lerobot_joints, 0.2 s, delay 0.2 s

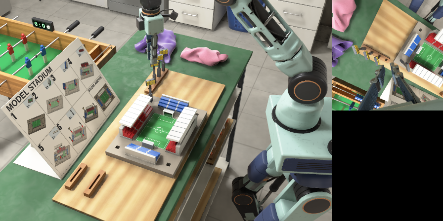R joints 12 41 -32 81 23 66 -72, 512 -301 184, 0 1 -100, -42 91 1, 21. Torso joints 405. Base. Camera 379 912 1016, 5 -74 -67, -100 -7 0
{"j1.pos": 12.0, "j2.pos": 40.8, "j3.pos": -32.0, "j4.pos": 80.6, "j5.pos": 23.0, "j6.pos": 65.7, "j7.pos": -72.5, "grip.pos": 15, "t1.pos": 405.3, "forward.pos": 0.0, "left.pos": 0.0, "turn_left.pos": 0.0}

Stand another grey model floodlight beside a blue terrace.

{"j1.pos": 16.3, "j2.pos": 45.0, "j3.pos": -32.4, "j4.pos": 75.9, "j5.pos": 24.7, "j6.pos": 66.1, "j7.pos": -75.6, "grip.pos": 15, "t1.pos": 406.2, "forward.pos": -0.1, "left.pos": 0.0, "turn_left.pos": 0.0}
